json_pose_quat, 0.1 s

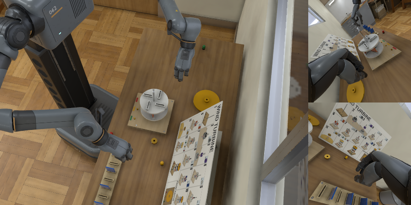R 535 -275 157, 3 0 -100, 98 19 3, 11, tips 17 33 124, 25 61 124, 6 61 125, -13 40 66. L 532 162 157, 2 -5 -100, -35 94 -5, 8, tips 17 -34 123, 24 -58 125, 6 -59 124, -13 -42 57. Base. Camera 904 -566 1337, -29 40 -87, 84 55 -2
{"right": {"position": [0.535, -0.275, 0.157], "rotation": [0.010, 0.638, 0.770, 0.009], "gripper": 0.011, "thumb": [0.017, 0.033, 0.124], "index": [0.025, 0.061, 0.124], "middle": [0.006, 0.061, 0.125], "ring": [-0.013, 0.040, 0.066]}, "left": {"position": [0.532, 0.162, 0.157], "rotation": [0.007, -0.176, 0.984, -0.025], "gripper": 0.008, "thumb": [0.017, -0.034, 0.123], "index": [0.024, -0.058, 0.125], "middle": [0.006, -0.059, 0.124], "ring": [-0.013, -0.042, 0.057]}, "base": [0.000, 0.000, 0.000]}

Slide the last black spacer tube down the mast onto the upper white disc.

{"right": {"gripper": 0.012}, "left": {"position": [0.523, 0.115, 0.196], "rotation": [0.004, -0.169, 0.985, -0.029], "gripper": 0.000, "thumb": [0.019, -0.050, 0.118], "index": [0.023, -0.046, 0.121], "middle": [0.006, -0.051, 0.121], "ring": [-0.013, -0.043, 0.056]}}
